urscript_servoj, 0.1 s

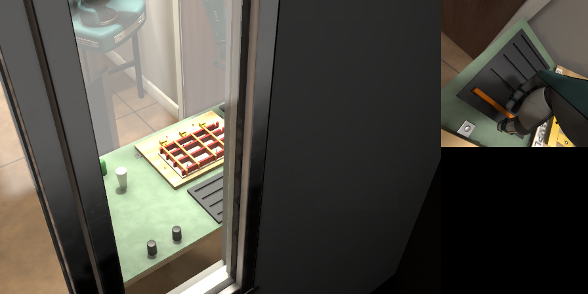R joints -22 67 98 -5 -36, 531 179 36, -4 -40 -92, 58 74 -34, 20, tips 15 13 125, 21 47 120, 5 50 122. Torso joints 838. Base. Camera 1104 -1374 1257, -29 69 -66, 92 39 1
servoj([-0.3777, 1.1711, 1.7022, -0.0829, -0.6315])
rq_move(202)
set_thumb([0.015, 0.013, 0.125])
set_index([0.021, 0.047, 0.120])
set_middle([0.005, 0.050, 0.122])
set_torso([0.838])
set_base([0.000, 0.000, 0.0000])

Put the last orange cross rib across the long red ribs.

servoj([-0.3791, 1.1770, 1.6965, -0.0837, -0.6279])
rq_move(206)
set_thumb([0.015, 0.016, 0.124])
set_index([0.021, 0.048, 0.121])
set_middle([0.004, 0.050, 0.122])
set_base([0.000, 0.000, -0.0002])
